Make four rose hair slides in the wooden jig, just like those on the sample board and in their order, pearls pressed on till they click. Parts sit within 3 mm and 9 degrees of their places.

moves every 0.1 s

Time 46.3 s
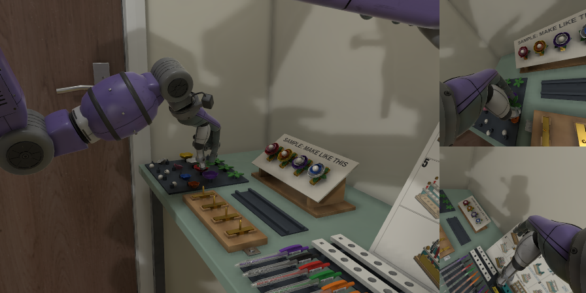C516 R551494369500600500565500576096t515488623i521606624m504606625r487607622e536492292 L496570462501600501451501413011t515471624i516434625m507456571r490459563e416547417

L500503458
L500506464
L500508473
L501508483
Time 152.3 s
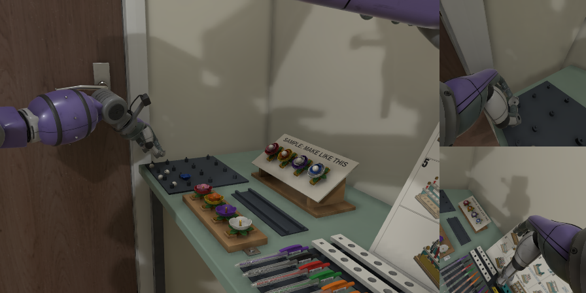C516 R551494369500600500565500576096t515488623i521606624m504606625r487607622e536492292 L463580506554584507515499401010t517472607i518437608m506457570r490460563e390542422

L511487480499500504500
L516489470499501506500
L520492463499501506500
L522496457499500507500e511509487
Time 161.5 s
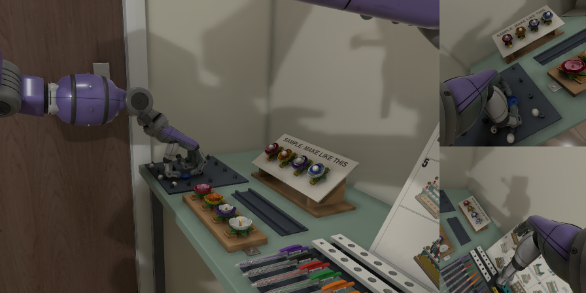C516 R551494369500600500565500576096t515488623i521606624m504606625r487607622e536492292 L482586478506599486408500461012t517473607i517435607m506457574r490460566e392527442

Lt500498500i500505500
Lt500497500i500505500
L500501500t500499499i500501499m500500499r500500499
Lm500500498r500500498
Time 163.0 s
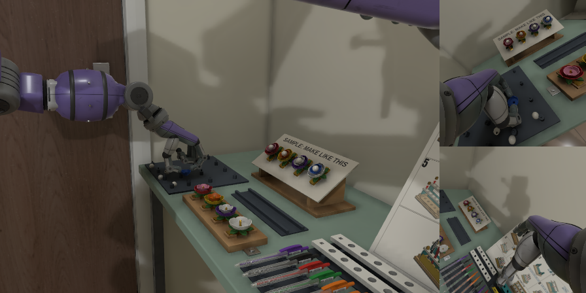C516 R551494369500600500565500576096t515488623i521606624m504606625r487607622e536492292 L483583477506599486408500461010t517472606i518437607m507457571r490460563e391526443

L508480483
L512481471
L516487461
L519492456
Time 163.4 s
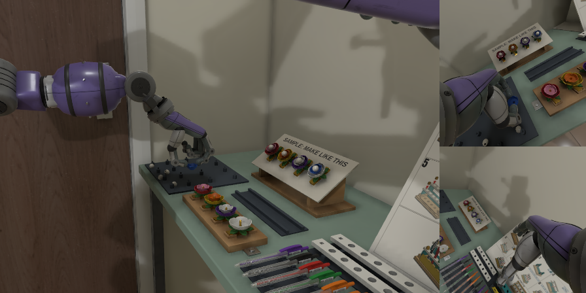C516 R551494369500600500565500576096t515488623i521606624m504606625r487607622e536492292 L488575463506599486408500461010t517472606i518437607m507457571r490460563e390527442

L520497455
L520499454499499500500
L520500453
L520500454
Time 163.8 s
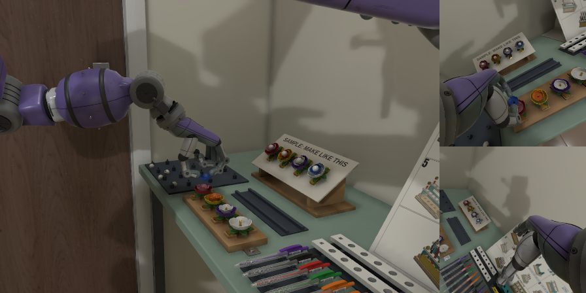C516 R551494369500600500565500576096t515488623i521606624m504606625r487607622e536492292 L497575444506599485408500460010t517472606i518437607m507457571r490460563e396534436

L520500454
L521500453
L521500454500499500500
L520500454
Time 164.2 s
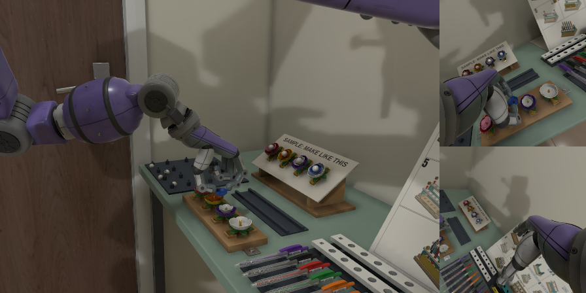C516 R551494369500600500565500576096t515488623i521606624m504606625r487607622e536492292 L505575424506599485409500459010t517472606i518437607m507457571r490460563e405542428

L518500459
L516500462
L513501470
L510501476e513504489
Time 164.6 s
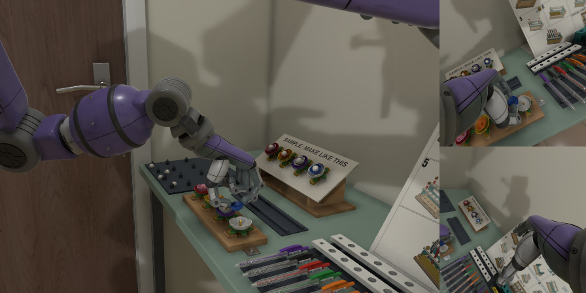C516 R551494369500600500565500576096t515488623i521606624m504606625r487607622e536492292 L512575409506599485409500459010t517472606i518437607m507457571r490460563e414547419

L506503486
L503504494
L500504498
hold
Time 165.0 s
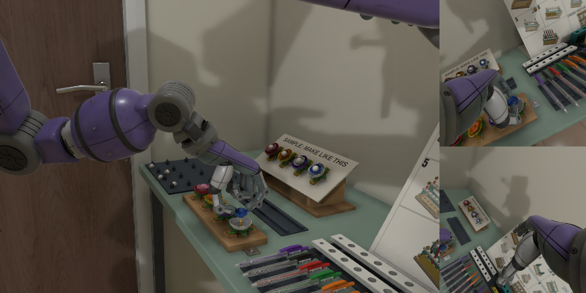C516 R551494369500600500565500576096t515488623i521606624m504606625r487607622e536492292 L513576406506599485409500459010t517472606i518437607m507457571r490460563e415547417

L500500500500499500500
hold
hold
L500501500501502501500
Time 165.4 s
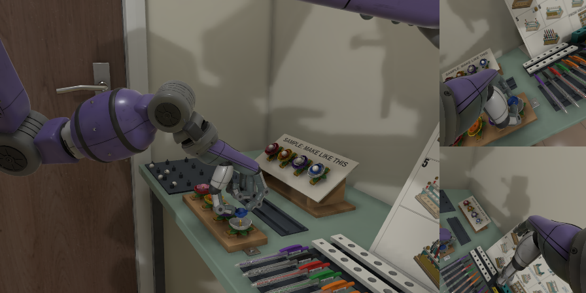C516 R551494369500600500565500576096t515488623i521606624m504606625r487607622e536492292 L513576406506599486409500459010t517472606i518437607m507457571r490460563e415548417

L500502500501504501500
L501503501501504501500
L501504500501502501500
L500505500
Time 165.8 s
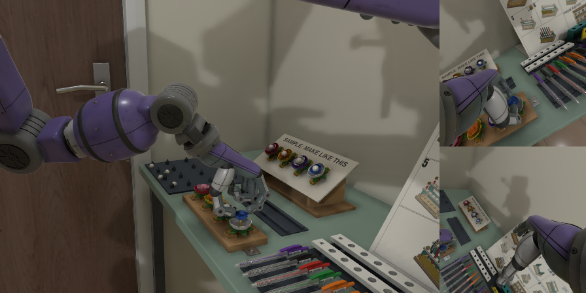C516 R551494369500600500565500576096t515488623i521606624m504606625r487607622e536492292 L513578406504599487407499463010t517472606i518437607m507457571r490460563e416547418

L499505500
L499505500500501500500
L500504500
L500503500
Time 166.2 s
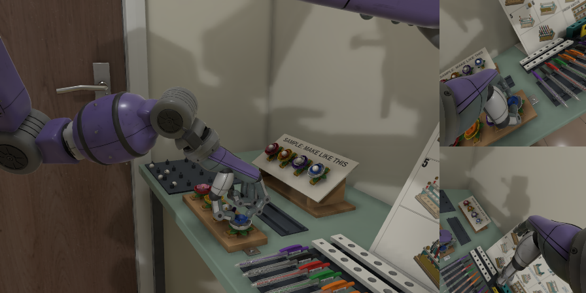C516 R551494369500600500565500576096t515488623i521606624m504606625r487607622e536492292 L513579406504599487407499464010t517472606i518437607m507457571r490460563e415547418

L500502500
hold
hold
Lt499500500m500500499
Lt499500500i500501500
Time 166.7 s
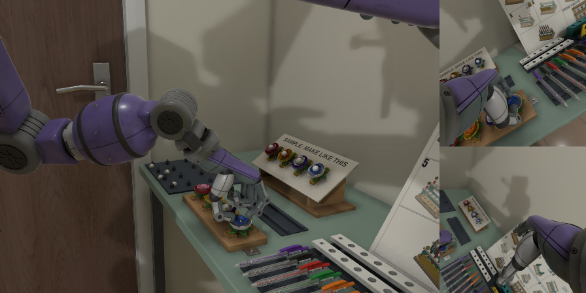C516 R551494369500600500565500576096t515488623i521606624m504606625r487607622e536492292 L513580406504599487407499464010t517472606i518437607m507457571r490460563e415547418

Lt500501500i500499500m500500501
Li500498500m500500501
Lt500502500i499497500
Lt500507500i499492500m500500501r500500502
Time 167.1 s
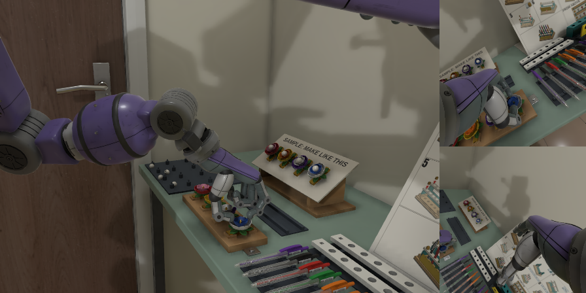C516 R551494369500600500565500576096t515488623i521606624m504606625r487607622e536492292 L513580406504599487407499464014t517474606i517434607m507457572r490460563e415547418

Lt499505500m500500502
Lr500500502
L500499500
L500495501m500500501r500500501
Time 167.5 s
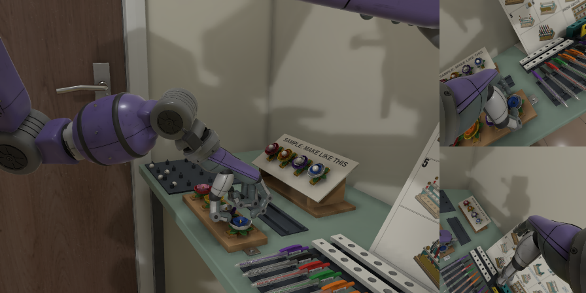C516 R551494369500600500565500576096t515488623i521606624m504606625r487607622e536492292 L513579406504599487407499464021t516478606i517428607m507457573r490460565e415547418

L498490503500499500500
L493489511501497500500
L487491520501496501500
L480494529501495501500
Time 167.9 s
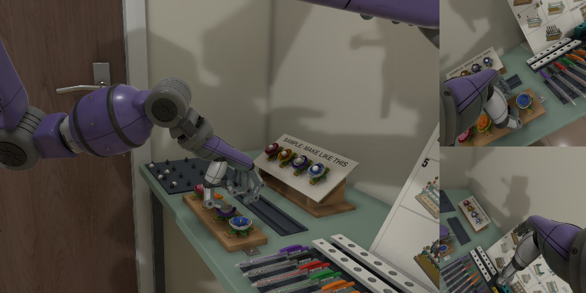C516 R551494369500600500565500576096t515488623i521606624m504606625r487607622e536492292 L509575412504599488409499460021t516478606i517428607m507457574r490460566e413546420

L476497536502493501500
L473499540502492501500
L472499542502492502500
L472500542502492502500e473486517
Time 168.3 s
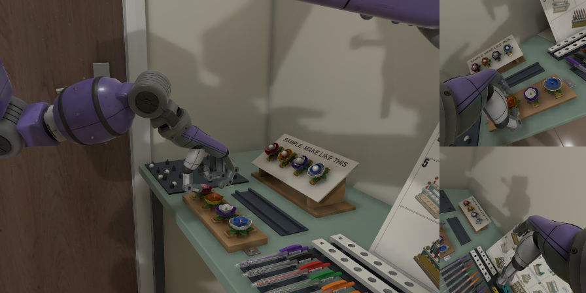C516 R551494369500600500565500576096t515488623i521606624m504606625r487607622e536492292 L497575429503600492414499449021t516478606i517428607m507457574r490460566e402543426

L473500542502492501500
L472500543502492501500
L473500541502492502500
L473500541502493502500
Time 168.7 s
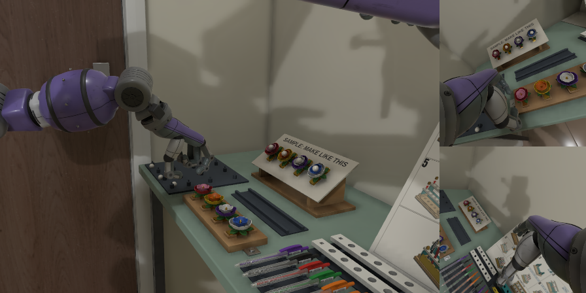C516 R551494369500600500565500576096t515488623i521606624m504606625r487607622e536492292 L486574448502600495420499439021t516478606i517428607m507457574r490460566e391536432

L473501541502493501500
L472501543502492501500
L472501542502492502500
L474503538502492502500
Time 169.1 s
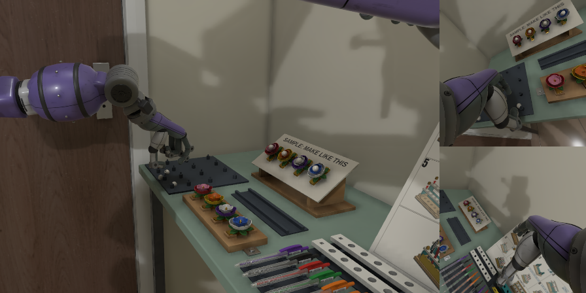C516 R551494369500600500565500576096t515488623i521606624m504606625r487607622e536492292 L474575466501600497428499431021t516478606i517428607m507457574r490460566e382530436

L476505536502493501500
L482508528502495501500
L486510522502496501500
L492512512501497500500
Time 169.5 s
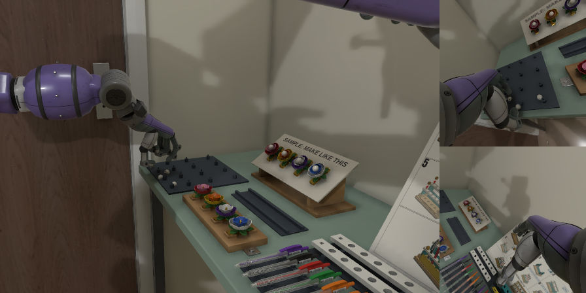C516 R551494369500600500565500576096t515488623i521606624m504606625r487607622e536492292 L467578477500600499433499426021t516478606i517428607m507457574r490460566e378527437

L497510505
L499506501
L500502500
hold
hold
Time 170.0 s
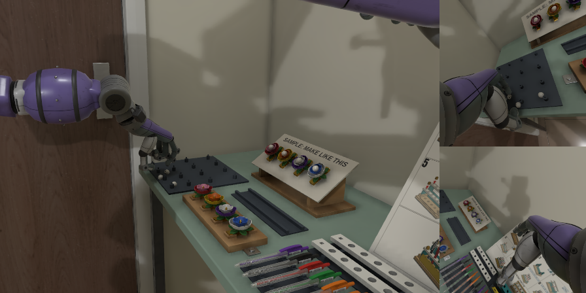C516 R551494369500600500565500576096t515488623i521606624m504606625r487607622e536492292 L466581478500600500434500425021t516478606i517428607m507457574r490460566e378527436

L500503500t501498500i500502500
L501507500t501495500i500505500
L501510499
L500511499i500504500
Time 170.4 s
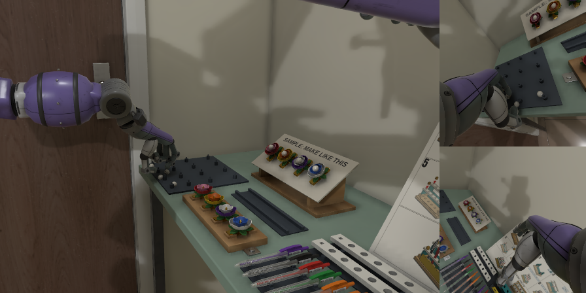C516 R551494369500600500565500576096t515488623i521606624m504606625r487607622e536492292 L466583478500600500434500425015t517475606i517432607m507457574r490460566e379529435

L500511500t500498500
L500508500
L500506500t500501500i500502500
L500504500t500501500m500500498r500500498
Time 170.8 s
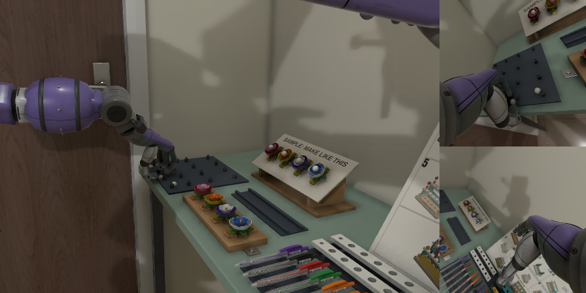C516 R551494369500600500565500576096t515488623i521606624m504606625r487607622e536492292 L466587478500600500434500425012t517473606i517434608m507457574r490460566e380530434

Li500501500m500499500r500500501
Lt500499500i500501500m500500499r500500499
Lt500498500i500499500m500500501r500500501
hold
Lt500498500i500503500
Lt500495500i500505500
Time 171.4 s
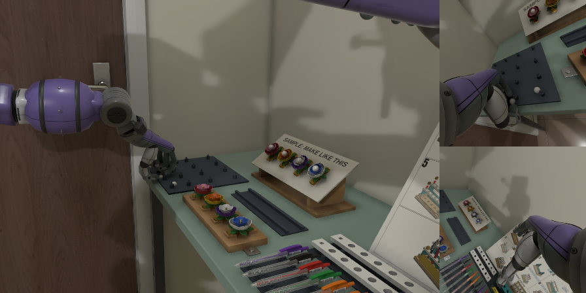C516 R551494369500600500565500576096t515488623i521606624m504606625r487607622e536492292 L466588478500600500434500425009t517471606i518436608m507457574r490460566e380530434

hold
Li501505500
Lt501498500i501505500
Lt501498500i501505500
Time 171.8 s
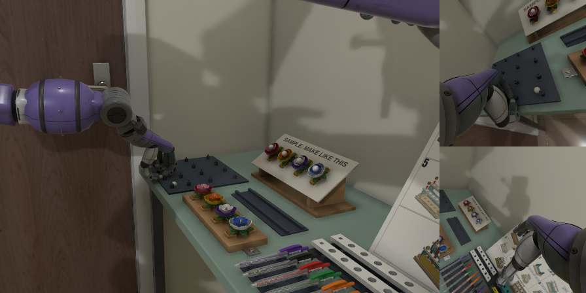C516 R551494369500600500565500576096t515488623i521606624m504606625r487607622e536492292 L466588478500600500434500425002t518467606i519442608m507457574r490460566e380530434

Lt500497500i500505500
Lt500500499i500501499
Lt500498498i500503497m500500497r500500497
Li501503497
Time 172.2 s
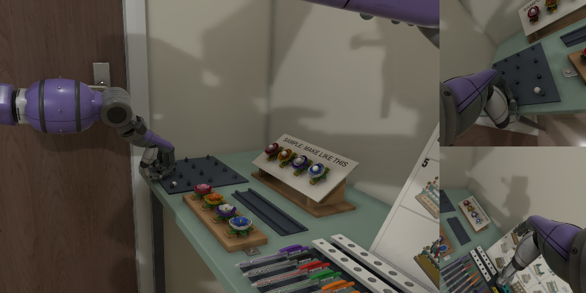C516 R551494369500600500565500576096t515488623i521606624m504606625r487607622e536492292 L466588478500600500434500425001t518466606i519443608m507457572r490460564e380530434

Lt501496498i501504498m500500497r500500497
Lt500497499m500500497r500500497
Lm500500497
Lm500500497r500500497
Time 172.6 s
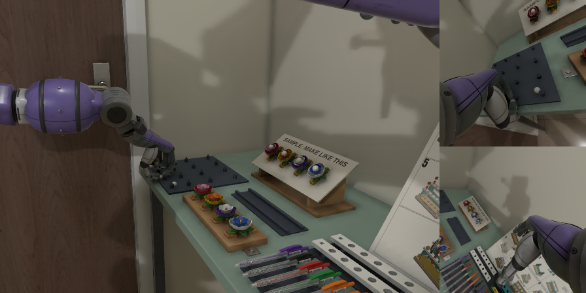C516 R551494369500600500565500576096t515488623i521606624m504606625r487607622e536492292 L466587478500600500434500425001t518466606i519443608m507457568r490460561e380530434

hold
L500499500m500500497r500499498
L500497500
L500493500
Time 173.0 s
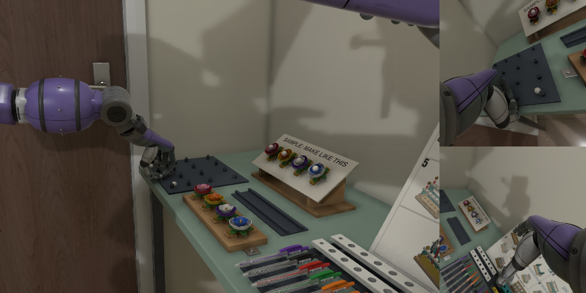C516 R551494369500600500565500576096t515488623i521606624m504606625r487607622e536492292 L466587478500600500434500425001t518466606i519443608m507457565r490459558e380530434

L500490500m500499499r500499499
L500490500t499498499i500503499m500499500
L500494500m500500501r500500501
L500497500t500499499m500500502
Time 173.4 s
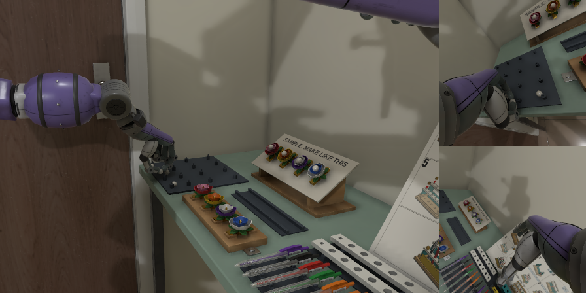C516 R551494369500600500565500576096t515488623i521606624m504606625r487607622e536492292 L466583478500600500434500425001t517466606i518443608m507456565r490458558e379529435

Lm500500502r500500502
Lm500500502
hold
L500499500
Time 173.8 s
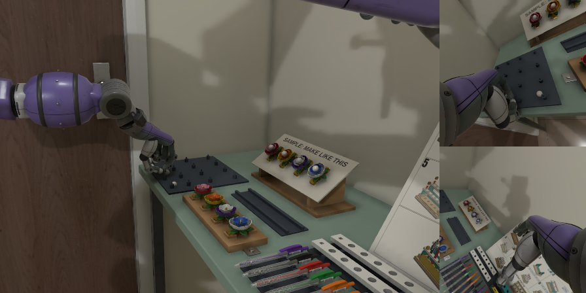C516 R551494369500600500565500576096t515488623i521606624m504606625r487607622e536492292 L466583478500600500434500425001t518466606i518443608m507456567r490458560e379529435

L501495499
L503489497500502500500
L508485491500504500500
L515484484500506500500
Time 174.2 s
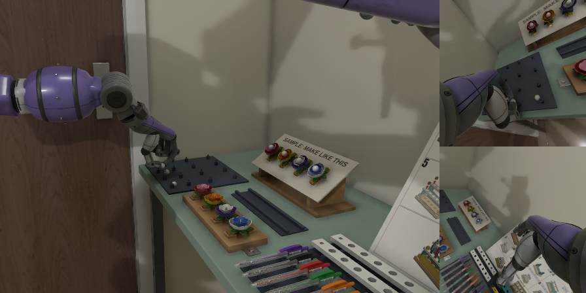C516 R551494369500600500565500576096t515488623i521606624m504606625r487607622e536492292 L469578475500600500431500428001t518466606i518443608m507456568r490458560e379527436

L523487475500509500500
L529491468500512500500
L534495462500514500500
L535498460500515500500
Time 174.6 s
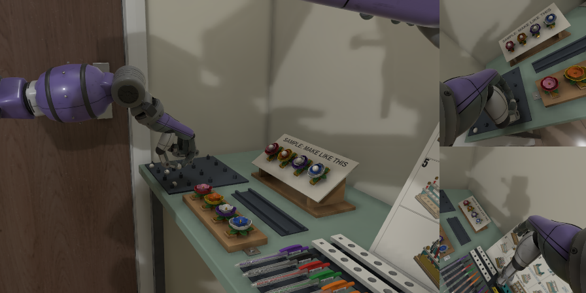C516 R551494369500600500565500576096t515488623i521606624m504606625r487607622e536492292 L482575460500600500419500442001t518466606i518443608m507456568r490458560e386530437

L532500464500514500500
L529501468499512500500
L524503473499510500500
L518504481500507500500
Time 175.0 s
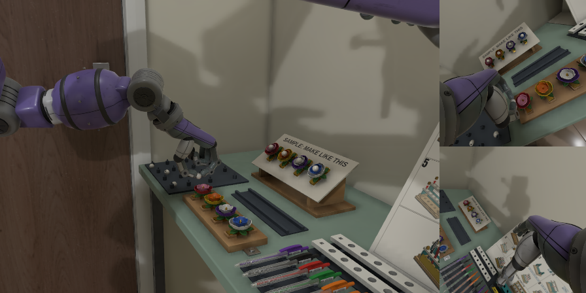C516 R551494369500600500565500576096t515488623i521606624m504606625r487607622e536492292 L493576448500600500410500456001t518466606i518443608m507456568r490458560e396535435

L511506488500504499500
L504507495500502499500
hold
hold
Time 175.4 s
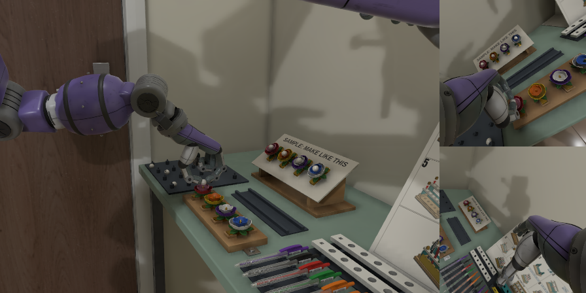C516 R551494369500600500565500576096t515488623i521606624m504606625r487607622e536492292 L495578445500600500409500459001t518466606i518443608m507456568r490458560e398536434

hold
L500501500
hold
L500502499500500501500t499499499i501504498
L500502499
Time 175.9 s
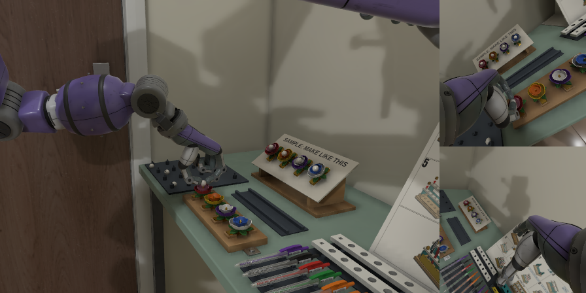C516 R551494369500600500565500576096t515488623i521606624m504606625r487607622e536492292 L495578445500600500409500459001t518466606i518443608m507456568r490458560e398536434

L500503500
L500503501
L500503500t500498499
L500502500m500500499
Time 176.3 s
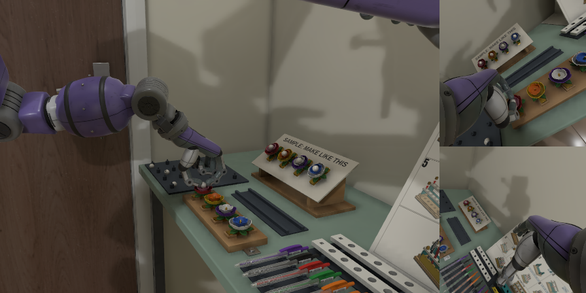C516 R551494369500600500565500576096t515488623i521606624m504606625r487607622e536492292 L495579445500600500409500459001t517466606i519443608m507456568r490458560e398537433

Lr500500499
L499501500
hold
hold
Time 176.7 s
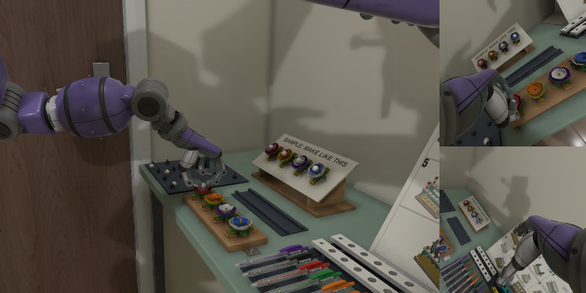C516 R551494369500600500565500576096t515488623i521606624m504606625r487607622e536492292 L495580445500600500409500459001t517466606i519443608m507456567r490458559e398537433

L500501500i501504497m500500499
Li501503498
Lt500499500i500501500m499500500
Lt500501500i500499500m500500501
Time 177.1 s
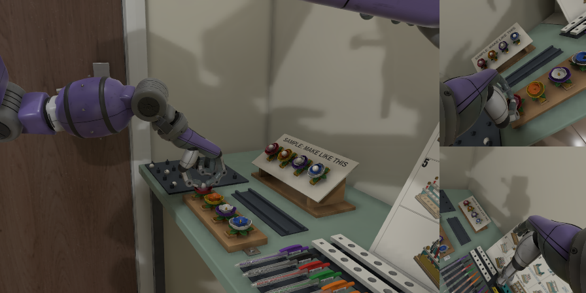C516 R551494369500600500565500576096t515488623i521606624m504606625r487607622e536492292 L495580445500600500409500459001t517466606i519443608m506456566r490458559e398537433

Lt500502500i499498500
Lt500503500i499497500
Lt500503500i499497500
Lt500506501i499492500m500500501r500500501
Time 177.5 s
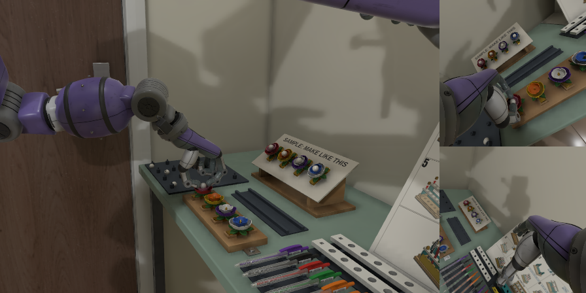C516 R551494369500600500565500576096t515488623i521606624m504606625r487607622e536492292 L495580445500600500409500459005t517469606i518441608m507456567r490458559e398537433

Lt500506500i499491500m500500504r500501504
Lt500504500i499492500m500500505r500501505
Lt500501500i500498500m500500505r500501505
L500499500t500498500i500501500e499497504
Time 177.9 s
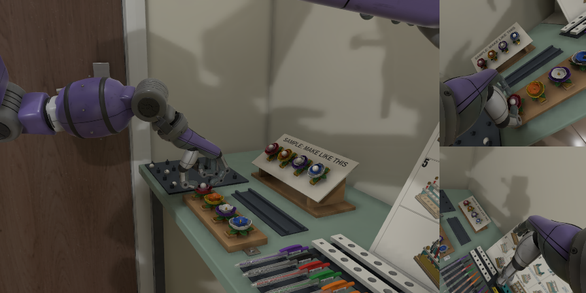C516 R551494369500600500565500576096t515488623i521606624m504606625r487607622e536492292 L495580445500600500409500459015t517474606i517432607m507456573r490459565e398537433

L500494501500501500500t500497500i500502500e499496506
L499489502500502500500t500498500m499500501
L496489504500505500500i500501500
L493492508500509500500m500500501
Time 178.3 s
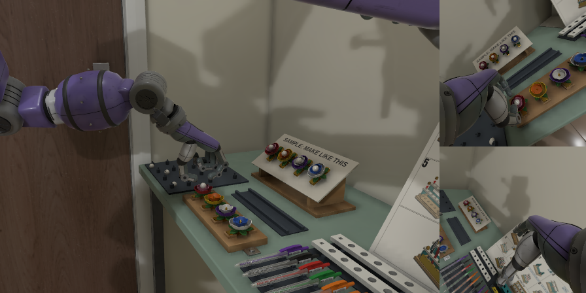C516 R551494369500600500565500576096t515488623i521606624m504606625r487607622e536492292 L494576446500600500407500464012t517472606i517434607m506456574r490460565e397534436

L490495512500514500500
L488496515500516500500
L486497516500517500500
L486499516499518500500
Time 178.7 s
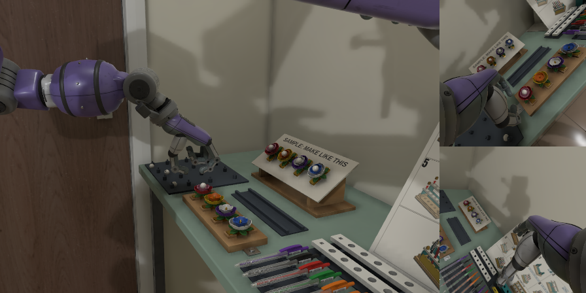C516 R551494369500600500565500576096t515488623i521606624m504606625r487607622e536492292 L488575453499600501401499487012t517472606i517434607m506456574r490460565e391526443

L486500516499519500500
L486500516500518500500
L485501517500518500500
L485502517500518500500
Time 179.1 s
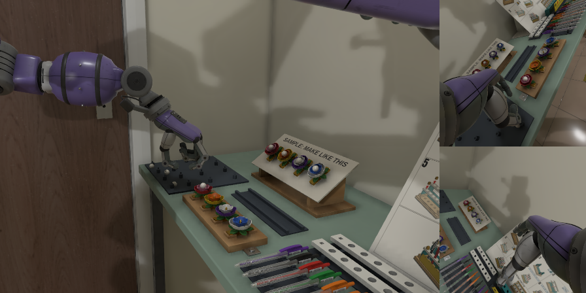C516 R551494369500600500565500576096t515488623i521606624m504606625r487607622e536492292 L482575460500600501401499514012t517472606i517434607m506456574r490460566e388517449

L487504515500517500500
L488505514500516500500
L491507511499514500500
L493510508500511500500
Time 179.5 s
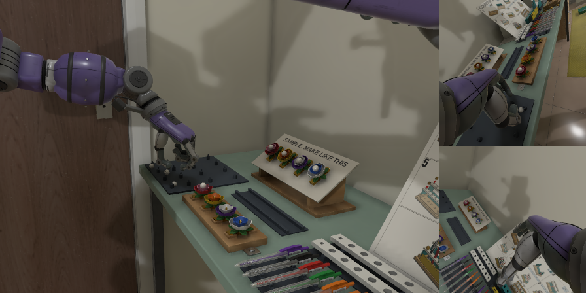C516 R551494369500600500565500576096t515488623i521606624m504606625r487607622e536492292 L478577465500600500407500536012t517472606i517434607m506456574r490460566e389516450

L496511504500507500500
L498510502
L499506501500501500500
hold
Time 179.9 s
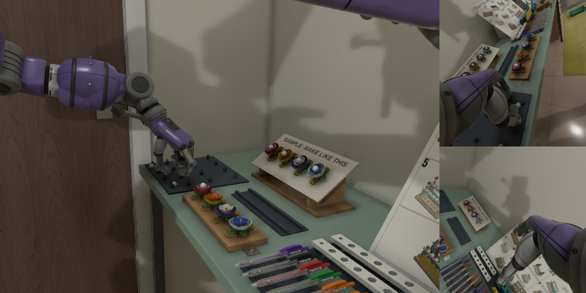C516 R551494369500600500565500576096t515488623i521606624m504606625r487607622e536492292 L477581466500600500408500540012t517472606i517434607m506456574r490460566e390518449

hold
hold
L500504500
L500508500
L500510500
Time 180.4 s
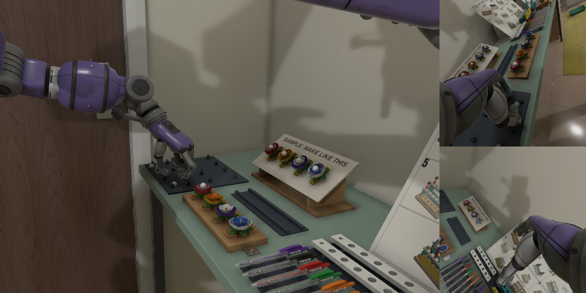C516 R551494369500600500565500576096t515488623i521606624m504606625r487607622e536492292 L477583466500600500408500540012t517472606i517434607m506456574r490460566e391518449

L500511500
L500510500
L500508500
L500506501
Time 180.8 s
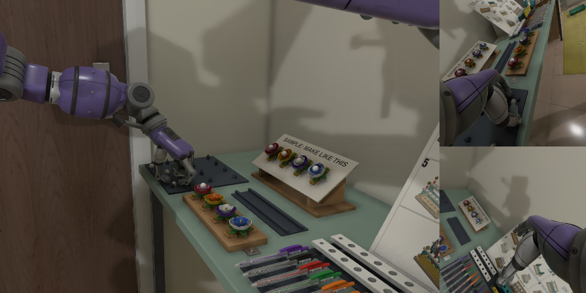C516 R551494369500600500565500576096t515488623i521606624m504606625r487607622e536492292 L477587466500600500408500540012t517472606i517434607m506456574r490460566e392520448

L500504500
hold
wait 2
Lt500495500i500505500
hold
